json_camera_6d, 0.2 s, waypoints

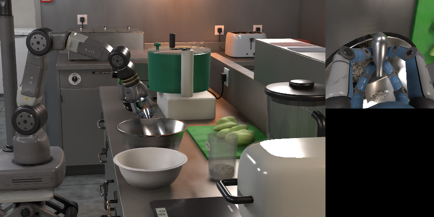R -55 21 1923, 40 85 34, 74 -8 -67, 23, tips 0 -21 122, 21 0 122, 0 15 122, -18 0 122. Camera 1456, 0 -97 -23
{"arm": {"position": [-0.055, 0.021, 1.923], "rotation": [0.544, -0.517, 0.661, 0.739, -0.078, -0.669], "gripper": 0.023, "thumb": [0.000, -0.021, 0.122], "index": [0.021, 0.000, 0.122], "middle": [0.000, 0.015, 0.122], "ring": [-0.018, 0.000, 0.122]}}

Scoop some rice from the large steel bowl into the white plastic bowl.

{"arm": {"position": [-0.057, 0.006, 1.935], "rotation": [0.536, -0.438, 0.722, 0.732, -0.185, -0.656], "gripper": 0.008, "thumb": [-0.001, -0.006, 0.114], "index": [0.004, 0.001, 0.114], "middle": [-0.005, -0.004, 0.111], "ring": [0.002, 0.001, 0.112]}}
